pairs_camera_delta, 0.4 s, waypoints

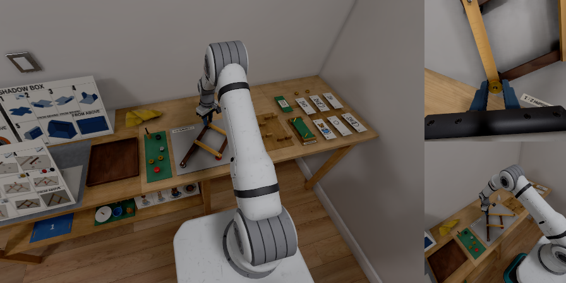R -23 -107 1016, 0 60 80, -71 56 -42, 24. Base. Head -14 53. Camera 803, 0 -60 -80

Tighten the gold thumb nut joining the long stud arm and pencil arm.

position x=+0 y=+0 z=+0 grip=+14
